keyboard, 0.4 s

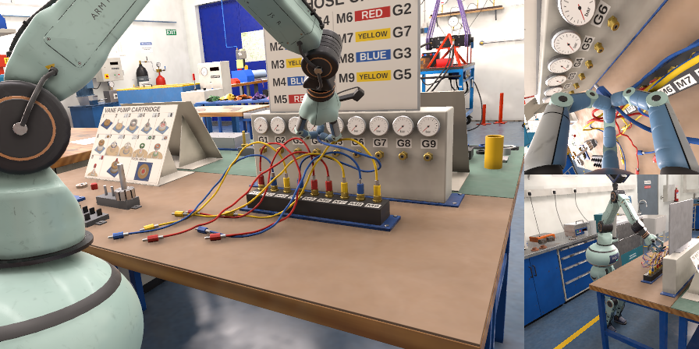R 123 184 1020, 2 76 65, -32 62 -71, 3, tips 0 -9 130, 10 1 134, -9 1 134. Base. Camera 1179, -2 25 97, 100 9 0

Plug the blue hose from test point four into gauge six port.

> d54 f33 w7 e13 j3 x3 thumb 0 2 0 index 0 -1 0
